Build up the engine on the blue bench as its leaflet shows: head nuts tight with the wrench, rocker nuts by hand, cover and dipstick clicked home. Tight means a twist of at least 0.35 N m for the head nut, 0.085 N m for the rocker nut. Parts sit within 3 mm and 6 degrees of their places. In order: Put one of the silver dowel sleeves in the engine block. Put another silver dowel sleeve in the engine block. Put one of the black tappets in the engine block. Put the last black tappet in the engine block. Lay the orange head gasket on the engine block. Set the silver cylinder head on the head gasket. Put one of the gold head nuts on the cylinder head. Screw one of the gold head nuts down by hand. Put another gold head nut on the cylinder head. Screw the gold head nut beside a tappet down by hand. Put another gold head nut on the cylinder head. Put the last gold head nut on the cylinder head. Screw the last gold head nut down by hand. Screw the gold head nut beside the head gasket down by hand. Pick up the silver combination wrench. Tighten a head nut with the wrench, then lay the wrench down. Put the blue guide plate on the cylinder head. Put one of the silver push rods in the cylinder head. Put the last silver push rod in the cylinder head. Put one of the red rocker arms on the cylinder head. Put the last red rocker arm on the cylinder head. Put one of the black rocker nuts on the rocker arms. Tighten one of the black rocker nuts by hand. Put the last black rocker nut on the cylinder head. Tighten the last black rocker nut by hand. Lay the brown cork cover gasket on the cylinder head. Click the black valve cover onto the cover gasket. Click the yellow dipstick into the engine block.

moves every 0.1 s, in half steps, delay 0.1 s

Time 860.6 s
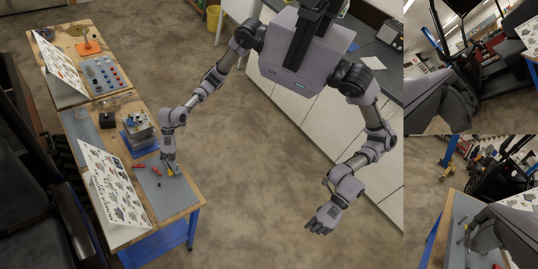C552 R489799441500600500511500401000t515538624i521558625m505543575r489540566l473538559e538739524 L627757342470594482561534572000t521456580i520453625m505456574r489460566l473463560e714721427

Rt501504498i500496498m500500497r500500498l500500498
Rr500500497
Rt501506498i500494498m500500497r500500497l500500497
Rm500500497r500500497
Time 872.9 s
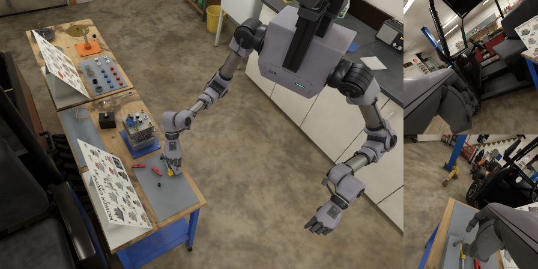C552 R496792430500600500518500402013t515527624i522566625m505544574r489540566l473538559e543742513 L627757342470594482561534572000t521456580i520453625m505456574r489460566l473463560e714721427

R500510498t500501500i500499500
R500518498t501504499i500496499m500500498r500500498l500500499
R500524500t500501500i500498500m500500501r500500501l500500501
R500528502t500502500i500498500m500500499r500500499l500499500
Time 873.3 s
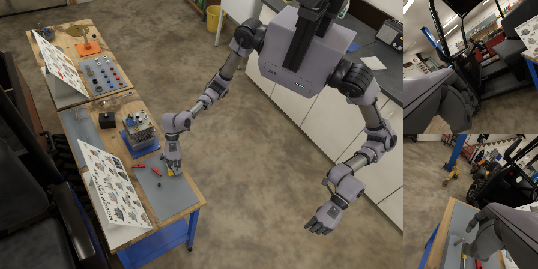C552 R496795430500600500518500402010t515529623i522564625m505544573r489540565l473538559e543743512 L627757342470594482561534572000t521456580i520453625m505456574r489460566l473463560e714721427

R500526500t500503500i500498500m500500498r500500498l500500498
R500520500t500500501i500501501m500500501r500500501l500501500
R500512500t500501500i500498500m500500501r500500501l500501500
Rt500498501i500502501m500500502l500500502
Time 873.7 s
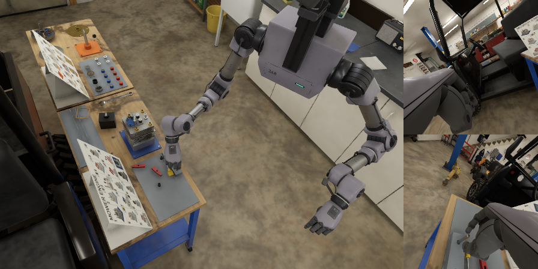C552 R496799430500600500518500402008t515530624i522564625m505543573r489540565l473538558e544743511 L627757342470594482561534572000t521456580i520453625m505456574r489460566l473463560e714721427

Ri500501500
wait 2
Rt500504500i500496500
Rt500506500i500495500
Rt500506500i500495500
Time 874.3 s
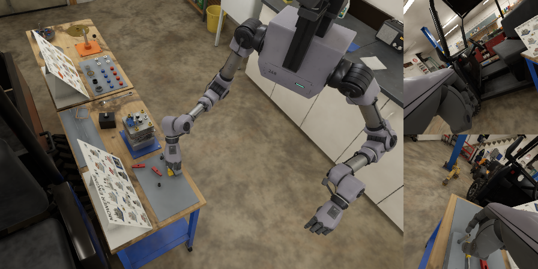C552 R496800430500600500518500402009t515529625i522564626m505544574r489540566l473538560e544743511 L627757342470594482561534572000t521456580i520453625m505456574r489460566l473463560e714721427

Rt500506500i500495500
Rt500505500i500495500
Rt500505500i500495500
Rt500506500i500494500
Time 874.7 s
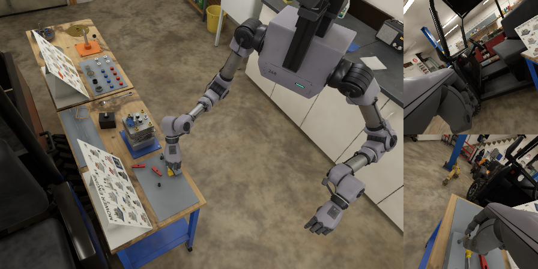C552 R496800430500600500518500402000t515536625i521557626m505544574r489540566l473538560e544743511 L627757342470594482561534572000t521456580i520453625m505456574r489460566l473463560e714721427

Rt500504498i499495498m500500499l500500499
Rt501506497i500493497m500500497r500500497l500500497
hold
Ri500495498m500500497r500500497
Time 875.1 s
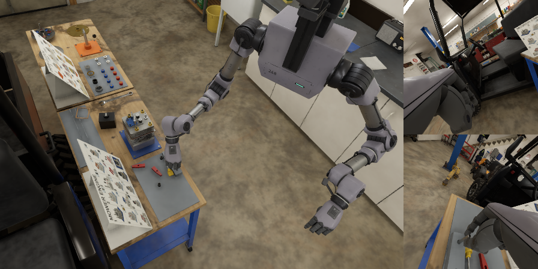C552 R496800430500600500518500402000t514537625i521555626m505544573r489540565l473538559e544743511 L627757342470594482561534572000t521456580i520453625m505456574r489460566l473463560e714721427

Rm500500497r500500497l500500498
hold
Rm500500497r500501498l500500498
hold
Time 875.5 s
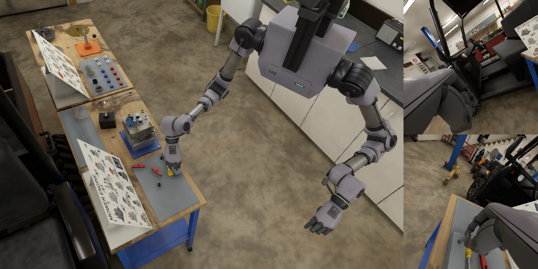C552 R496800430500600500518500402000t515538624i521556626m505544569r489540561l473538556e544743511 L627757342470594482561534572000t521456580i520453625m505456574r489460566l473463560e714721427

hold
R500494500m500500498r500501499l500501499
R500488500
R500482500
R500476500
